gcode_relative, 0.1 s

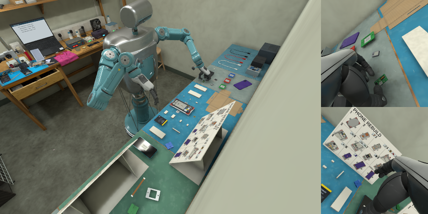R 448 -288 298, 0 0 -100, 100 0 0, 96, tips 15 -12 123, 21 106 124, 4 106 125. L 471 407 7, -2 -1 -100, -95 -30 2, 15, tips 17 -26 106, 17 -68 108, 6 -43 74. Base. Camera 877 -686 846, -45 51 -73, 77 64 -2

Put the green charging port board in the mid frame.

T2 G91 G1 X1.2 Y-0.1 Z-3.6 A0.0 B0.0 C0.0 S14.7
